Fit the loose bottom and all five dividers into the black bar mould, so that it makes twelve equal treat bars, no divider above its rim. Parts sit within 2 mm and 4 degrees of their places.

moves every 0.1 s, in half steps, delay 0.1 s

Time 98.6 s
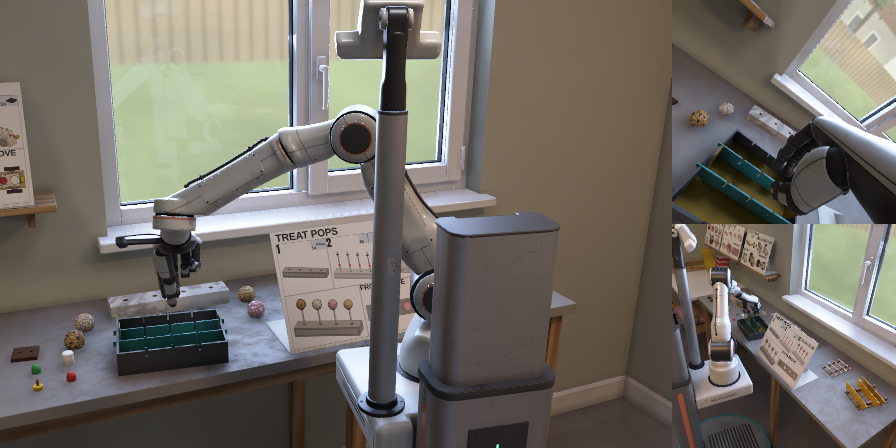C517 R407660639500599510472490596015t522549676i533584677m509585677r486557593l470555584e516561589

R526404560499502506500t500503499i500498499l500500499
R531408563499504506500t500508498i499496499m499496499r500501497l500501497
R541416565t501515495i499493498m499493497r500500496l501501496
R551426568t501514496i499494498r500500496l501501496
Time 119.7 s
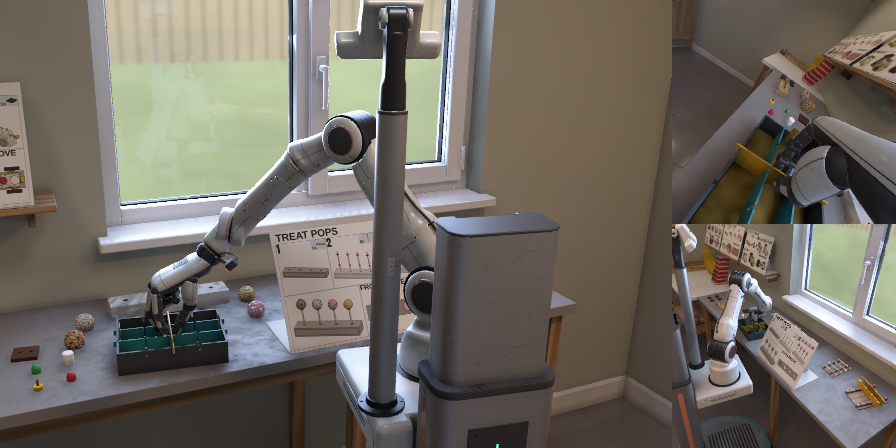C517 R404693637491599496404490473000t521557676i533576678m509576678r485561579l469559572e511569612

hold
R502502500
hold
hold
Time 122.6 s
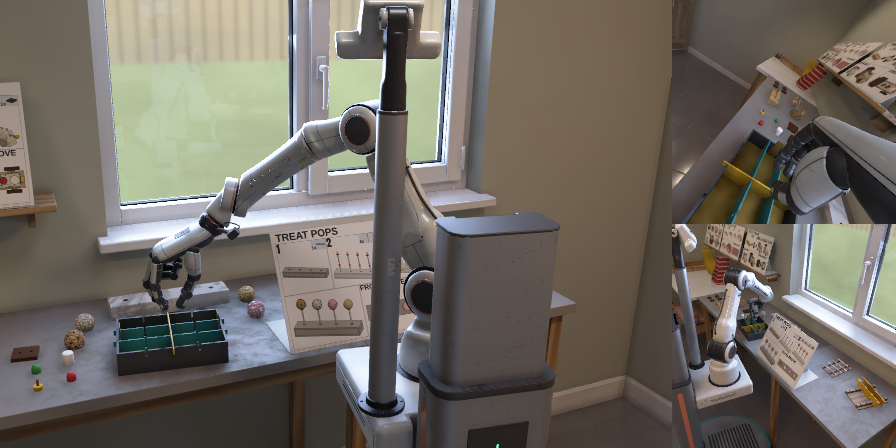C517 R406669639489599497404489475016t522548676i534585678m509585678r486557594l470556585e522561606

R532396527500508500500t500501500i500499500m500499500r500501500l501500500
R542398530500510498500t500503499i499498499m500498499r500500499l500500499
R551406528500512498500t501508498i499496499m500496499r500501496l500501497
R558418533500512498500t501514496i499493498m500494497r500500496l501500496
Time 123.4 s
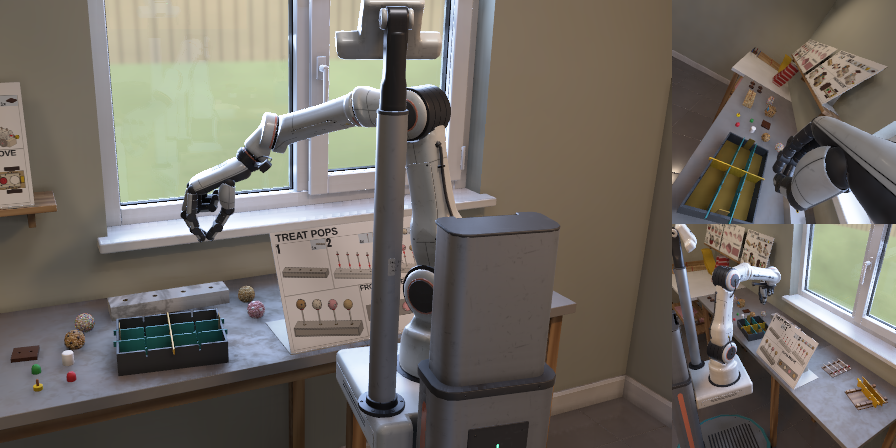C517 R432633658488599501401488496012t522551676i534584678m509583678r486557592l470556583e545552595

R579464558503516496500i500501500r500500502l500499502
R581470556503518496500
R585476557503518496500
R593478556504518499500
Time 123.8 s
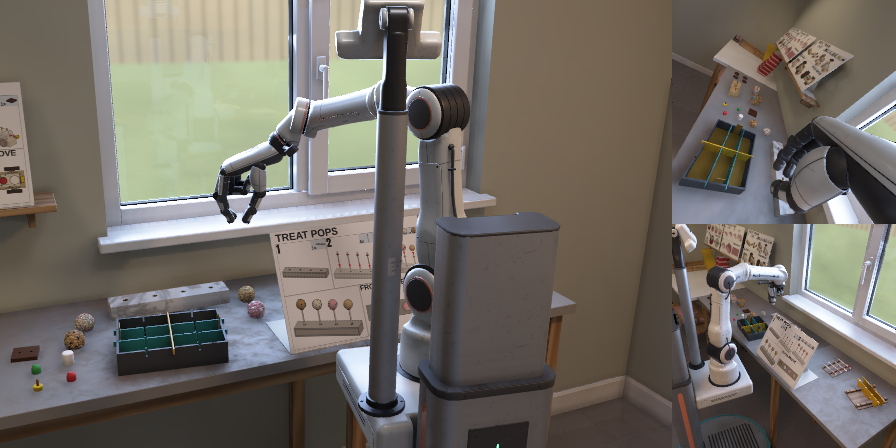C517 R447627669489599504401488508014t521549677i534584678m509584678r486557594l469555585e552551590

R595480556504518499500
R595488556503518496500
R595496558503520496500
R596498560503520496500
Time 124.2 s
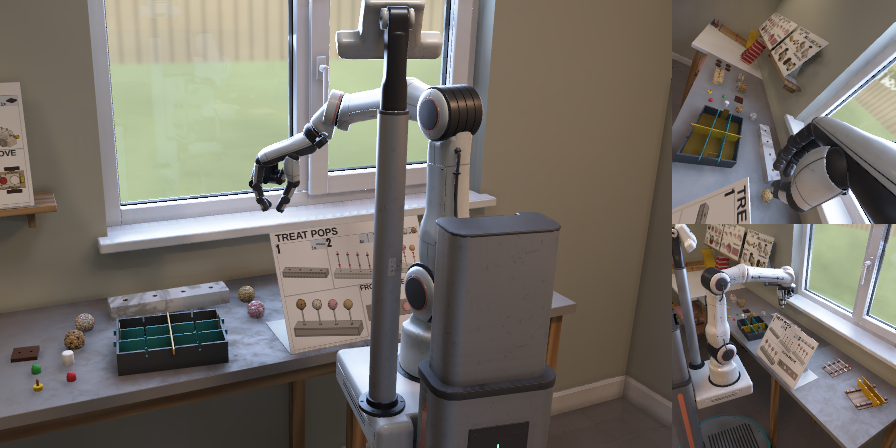C517 R470624684489599508404488523014t522549677i534584678m509584678r486557594l469555585e556551584

R596496564503520496500
R596498564503520496500
R594500562503520496500
R592502560503522496500
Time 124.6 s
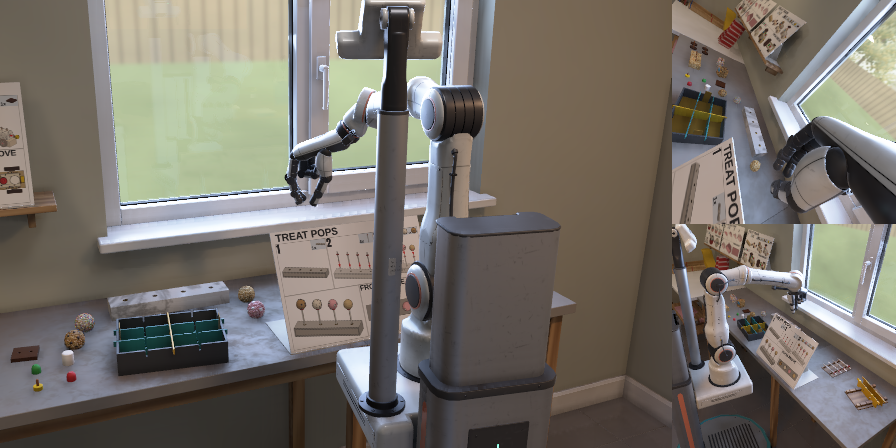C517 R490624697491599510408488538014t522549677i534584678m509584678r486557594l469555585e556551584

R590504560503522496500
R590504560503522496500
R588502559501520496500
R590502560503522496500
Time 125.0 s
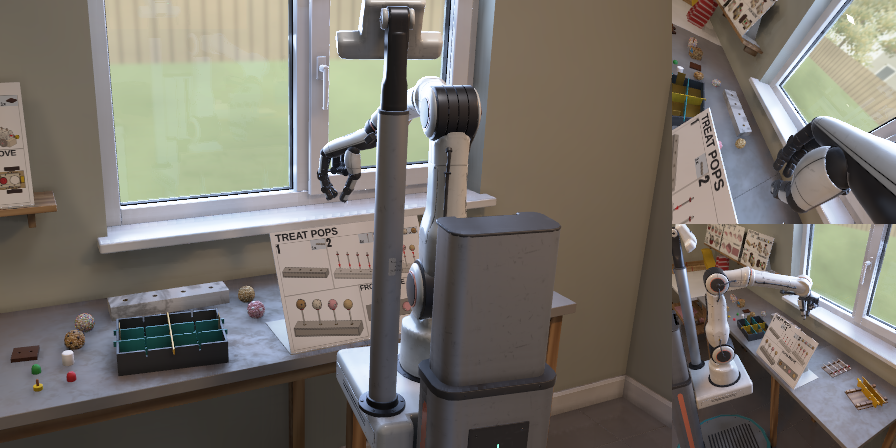C517 R508625709494599512414488550014t522549677i534584678m509584678r486557594l469555585e556551588

R591504558503522496500
R593500558503522496500
R596496560503522496500
R596496562503522496500
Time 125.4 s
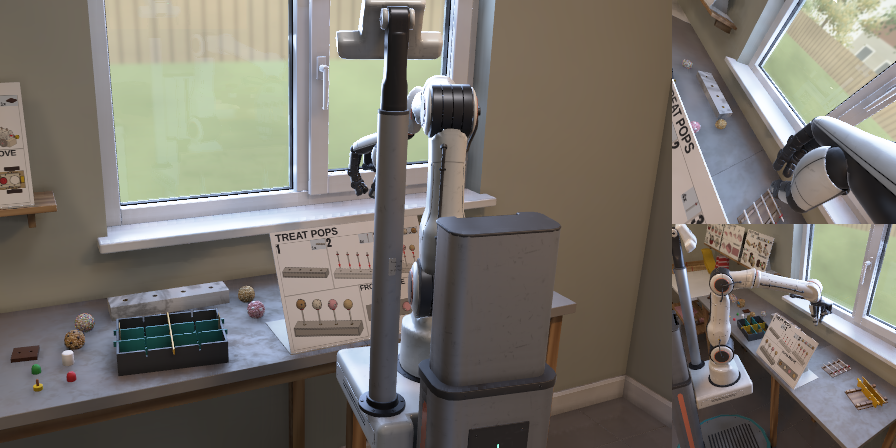C517 R528625722497599513424489564014t522549677i534584678m509584678r486557594l469555585e556552594

R592500562503522496500
R590506564505524495500
R586512565505524495500
R584518563503524494500
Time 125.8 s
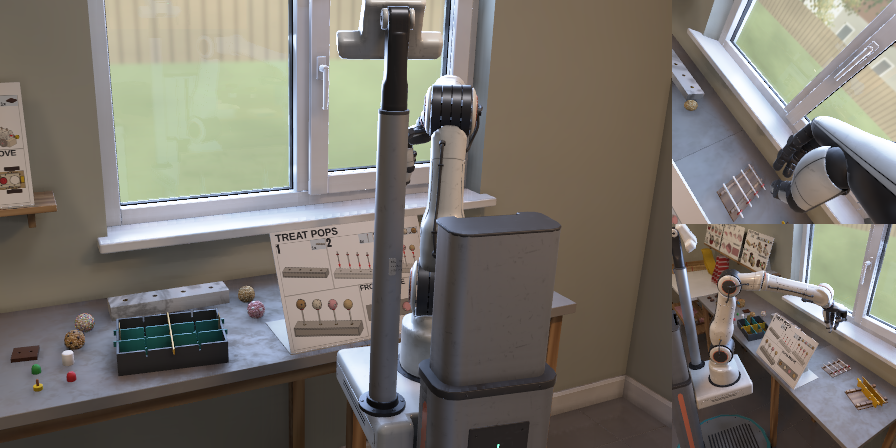C517 R550626738502599515437490577014t522549677i534584678m509584678r486557594l469555585e559553603

R584524561503522494500
R584530559505522495500
R583536554505524493500
R579544552505522493500
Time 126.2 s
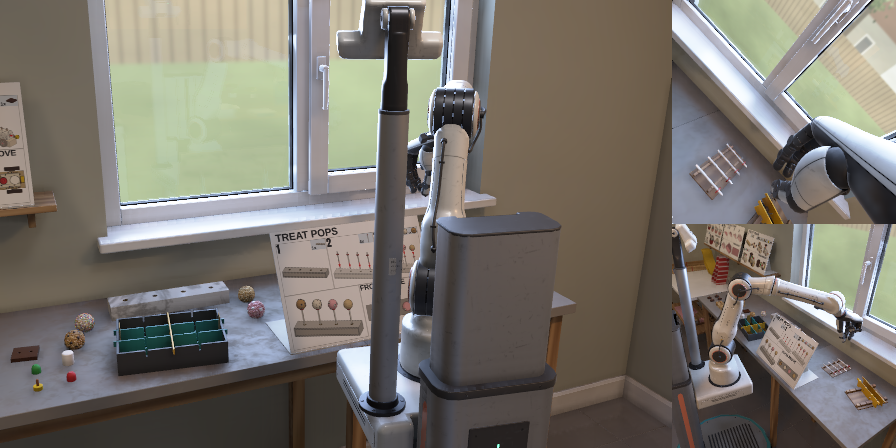C517 R567632750507599515449491586014t522549677i534584678m509584678r486557594l469555585e562556614

R577550552505522493500
R577556556503522492500
R573558557503522494500
R564562558503522494500
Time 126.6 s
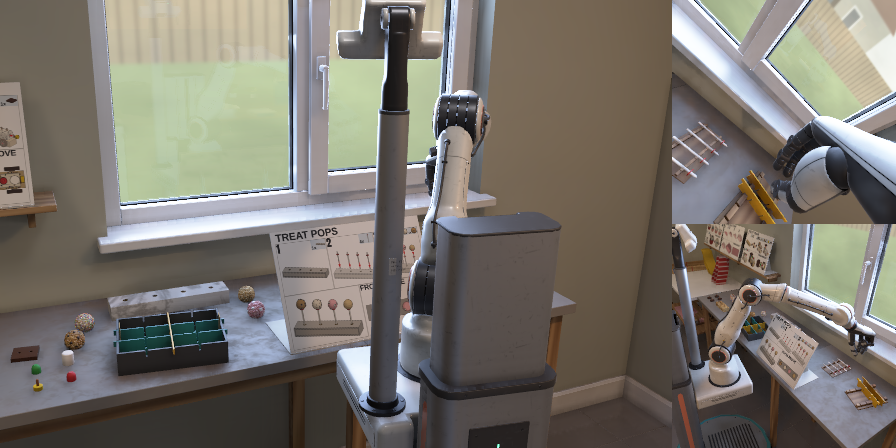C517 R584644762512598513463492593014t522549677i534584678m509584678r486557594l469555585e567562626

R560566557503522494500
R553570554505522495500
R549578554505522495500
R537586550503518494500
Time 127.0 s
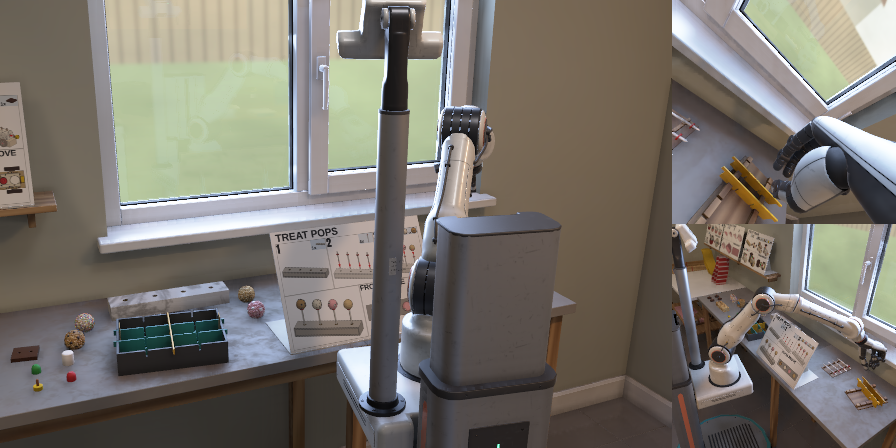C517 R598662776517598511481493598014t522549677i534584678m509584678r486557594l469555585e571571639

R528590546503512496500
R511582538503506496500
R496572528
R489554519
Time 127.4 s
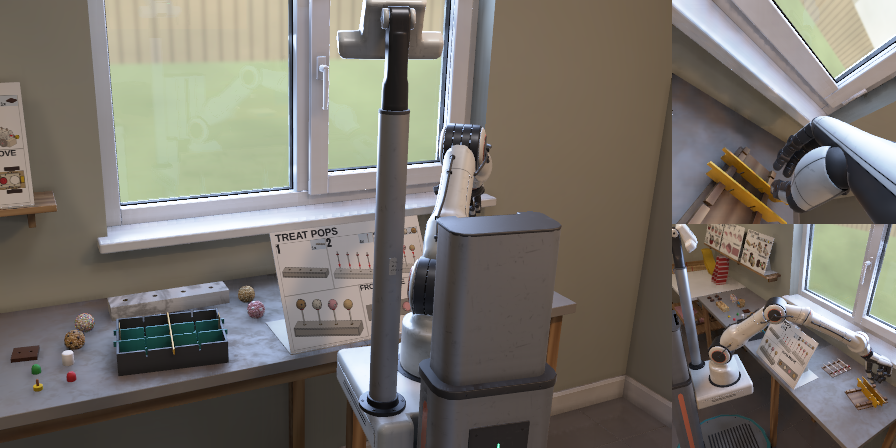C517 R600678783519598509485493599014t522549677i534584678m509584678r486557594l469555585e573582650

R493540509
R493520503
R496506499
hold
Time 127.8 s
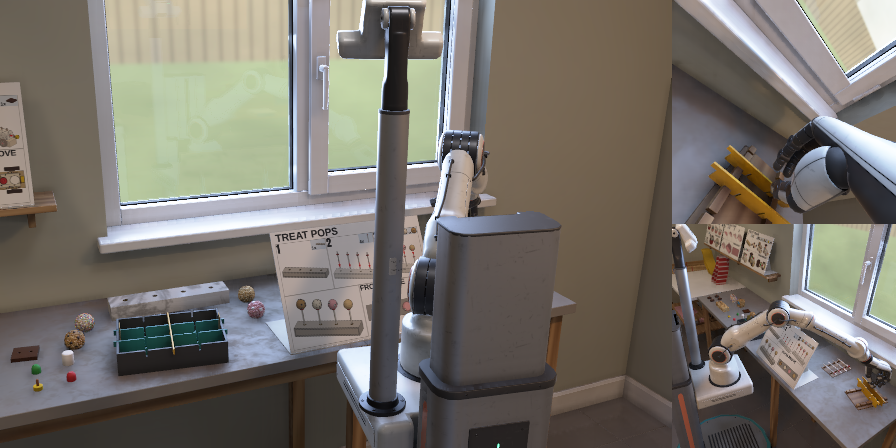C517 R599684784520598510485492599014t522549677i534584678m509584678r486557594l469555585e573584652

hold
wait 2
R496498497
hold
hold
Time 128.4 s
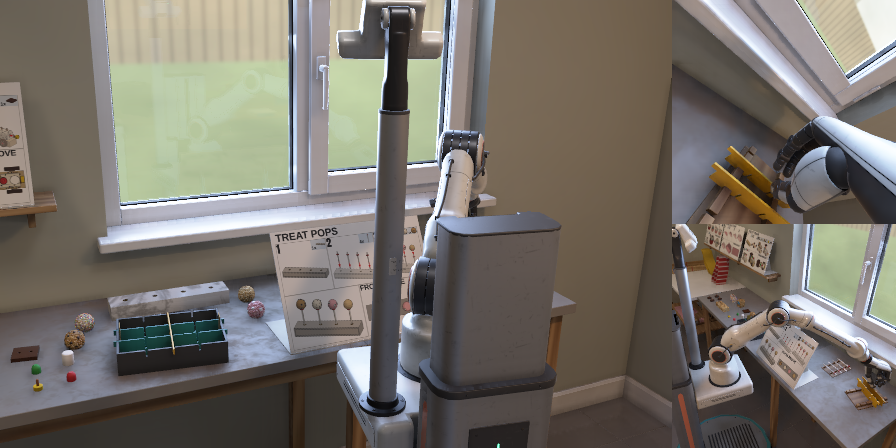C517 R599684784520597511485492599014t522549677i534584678m509584678r486557594l469555585e573584652

hold
R498500498
R498504498
R497508495
R499510496
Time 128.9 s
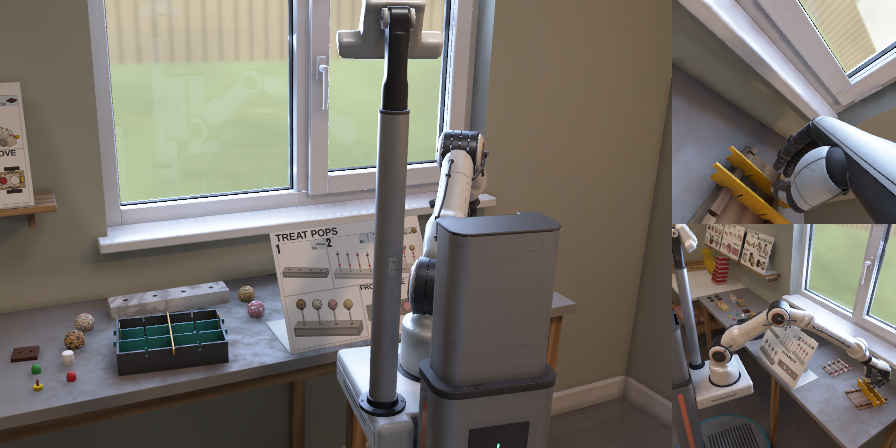C517 R599685784520597511485492599014t522549677i534584678m509584678r486557594l469555585e573584652

R499510496
R498510498
R498508498
R500508498
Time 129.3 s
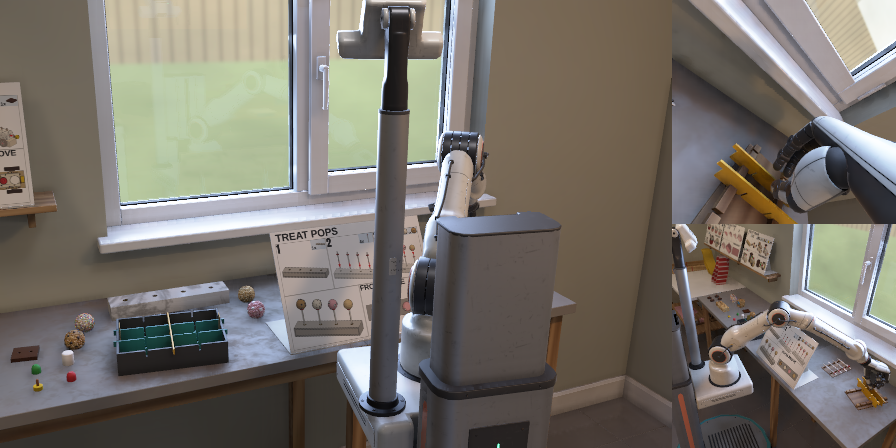C517 R599688784520597511485492599014t522549677i534584678m509584678r486557594l469555585e573585653

R500508498
R498510498
R498510498
R498512498
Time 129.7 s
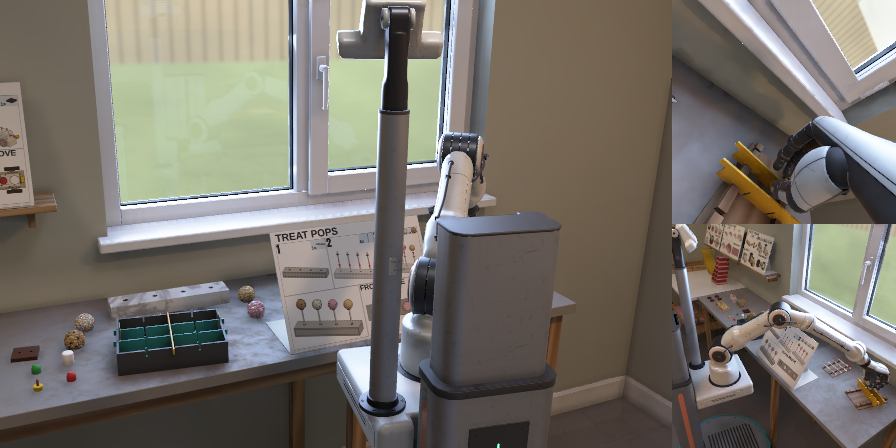C517 R598691784520597511485492599014t522549677i534584678m509584678r486557594l469555585e573586653

R499510496
R499508496
R500506498
R500506498
